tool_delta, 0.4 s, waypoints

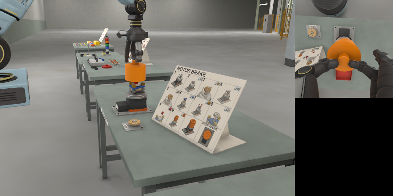R -59 200 1380, 0 100 0, -30 0 95, 26, tips 0 -26 158, 30 95 176, 0 23 160, -30 95 176. Base. Camera 472, 0 28 96, 100 0 0

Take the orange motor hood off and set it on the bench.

R504539489500500500485t500519490i500500500m500470481r500500500 B500500500
